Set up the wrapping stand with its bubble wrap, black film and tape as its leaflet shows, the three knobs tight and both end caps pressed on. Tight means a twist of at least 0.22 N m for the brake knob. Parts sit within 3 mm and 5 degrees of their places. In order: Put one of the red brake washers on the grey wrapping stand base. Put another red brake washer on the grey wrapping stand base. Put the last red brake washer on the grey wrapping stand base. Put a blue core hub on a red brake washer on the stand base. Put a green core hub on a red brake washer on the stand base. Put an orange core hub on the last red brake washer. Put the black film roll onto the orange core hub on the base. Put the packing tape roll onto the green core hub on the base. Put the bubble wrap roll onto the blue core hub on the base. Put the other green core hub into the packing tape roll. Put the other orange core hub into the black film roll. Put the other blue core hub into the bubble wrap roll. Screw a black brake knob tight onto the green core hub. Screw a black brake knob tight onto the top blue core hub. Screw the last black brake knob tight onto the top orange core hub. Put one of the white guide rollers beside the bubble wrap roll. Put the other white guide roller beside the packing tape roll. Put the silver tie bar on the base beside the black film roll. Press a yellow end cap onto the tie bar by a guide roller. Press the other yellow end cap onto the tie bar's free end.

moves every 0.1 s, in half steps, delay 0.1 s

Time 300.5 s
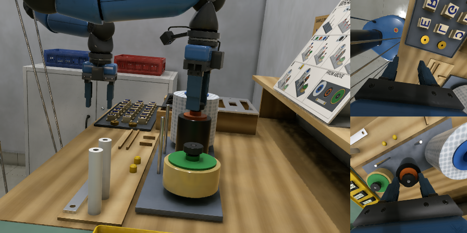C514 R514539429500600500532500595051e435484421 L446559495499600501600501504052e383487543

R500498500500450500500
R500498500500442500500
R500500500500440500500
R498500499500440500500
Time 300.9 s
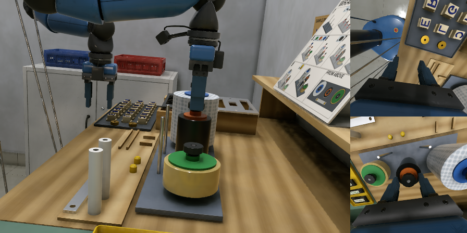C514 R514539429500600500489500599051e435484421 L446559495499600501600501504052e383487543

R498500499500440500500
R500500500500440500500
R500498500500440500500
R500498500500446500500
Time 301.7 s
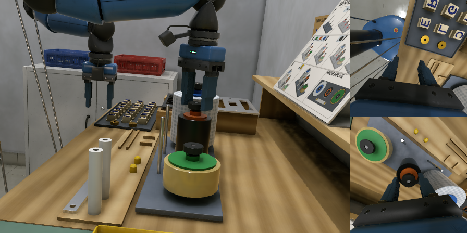C514 R514539429500600500434500575051e435484421 L446559495499600501600501504052e383487543

hold
R499500502
hold
R500500500
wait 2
R500498500500500500460
R500498500500500500460
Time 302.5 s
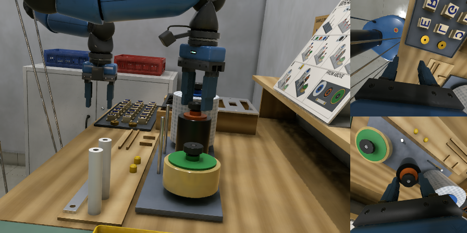C514 R514539429500600500434500575051e435484421 L446559495499600501600501504052e383487543

R500500500500500500460
R500500500500500500460
R500500500500500500490
R500500500500500500490
R500500500500500500490
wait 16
R500500500500502500500
R500500500500510500500
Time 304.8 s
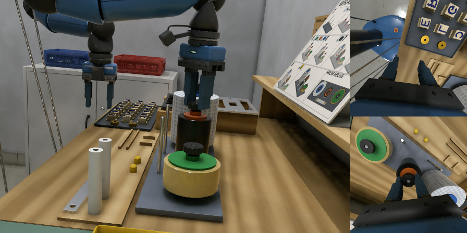C514 R514539429500600500434500575033e435484421 L446559495499600501600501504052e383487543

R500500500500518500500
R500500500500522500500
R500500500500498500500
hold
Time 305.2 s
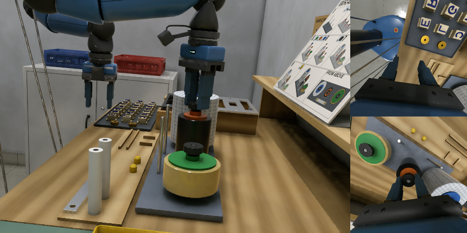C514 R514539429500600500442500581033e435484421 L446559495499600501600501504052e383487543

hold
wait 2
R500500500500498500518
hold
hold
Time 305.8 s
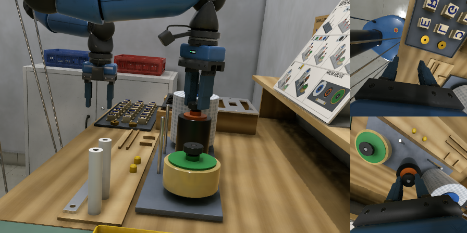C514 R514539429500600500438500579033e435484421 L446559495499600501600501504052e383487543

R500500500500500500500
hold
hold
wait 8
R500490500
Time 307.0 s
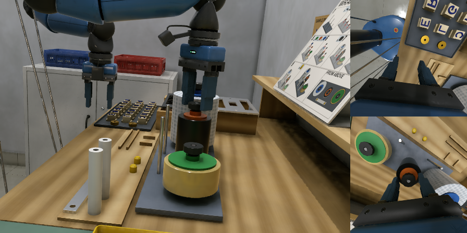C514 R514539429500600500438500579051e435484421 L446559495499600501600501504052e383487543

R498482499
R497472497
R494462493500502500500
R485460485501506498500
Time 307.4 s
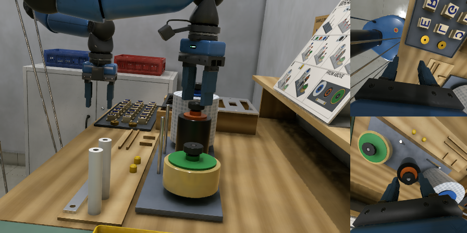C514 R513534428500600500438500579051e435484421 L446559495499600501600501504052e383487543

R472466475501512498500
R459480465501516498500
R451494457501516498500
R447504451501518498500
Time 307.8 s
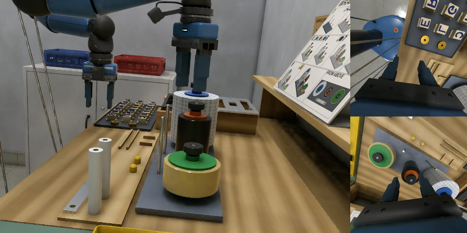C514 R506528422502600501446501584051e426487418 L446559495499600501600501504052e383487543

R446504448500520496489
R447504447500522496500
R447506447502522496500
R447508447502522496500
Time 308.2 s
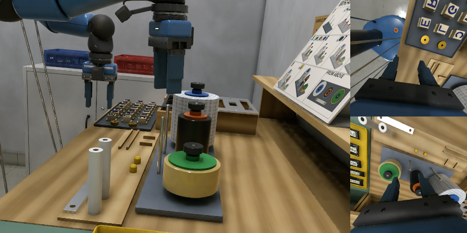C514 R494529410505600501460501592046e413490416 L446559495499600501600501504052e383487543

R450508448500522496500
R451510451500522496500
R454512454502522496500
R459514458501522498500
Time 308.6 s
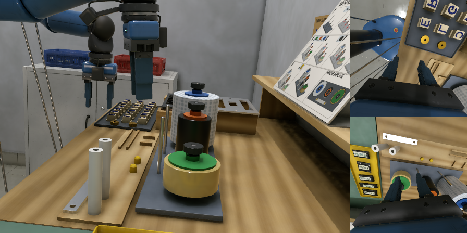C514 R483531399509600501477501597040e402492417 L446559495499600501600501504052e383487543

R463516460499522497500
R469522465500522496500
R475528472500520496500
R481532479501518498500
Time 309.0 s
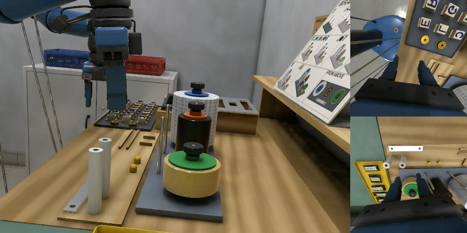C514 R476536391512599500494501600040e395491420 L446559495499600501600501504052e383487543

R487530486501516498500
R493526491499512497500
R496522494499510497500
R499516497
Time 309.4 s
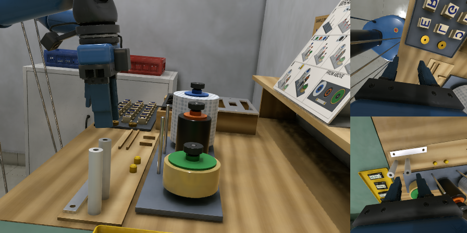C514 R473542388514599499505501600040e393491421 L446559495499600501600501504052e383487543

R500508500
R500504500
hold
hold
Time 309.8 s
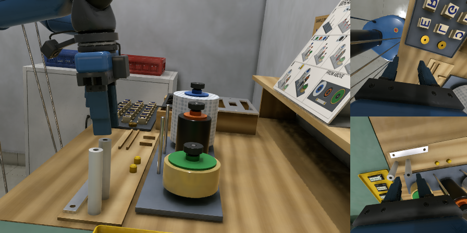C514 R473544387514599498506501600040e392491421 L446559495499600501600501504052e383487543

hold
R500506500
R499516502
R499524502
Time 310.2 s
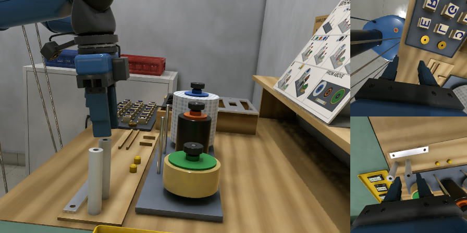C514 R473546388514599499506501600040e392491421 L446559495499600501600501504052e383487543

R499528502
R497528501
R496524498
R498516499
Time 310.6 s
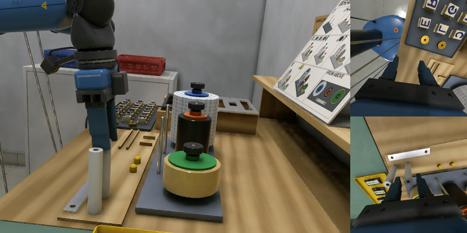C514 R473552388514599498506501600040e392491421 L446559495499600501600501504052e383487543

R498510499
R500506500500502500500
hold
hold
